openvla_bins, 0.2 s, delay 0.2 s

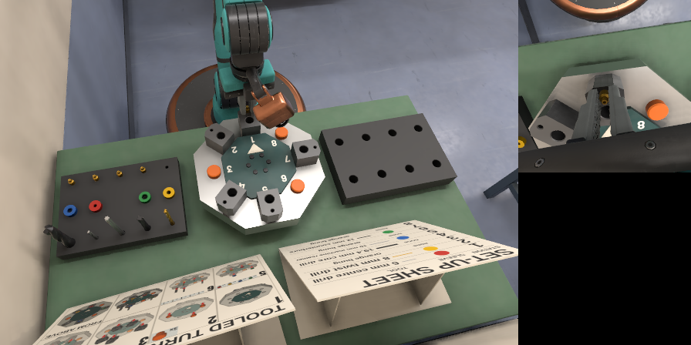R -28 -156 817, -3 47 88, 95 -25 16, 12. Camera 777, 3 -47 -88

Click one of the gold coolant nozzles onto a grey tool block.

128 128 128 128 128 128 25
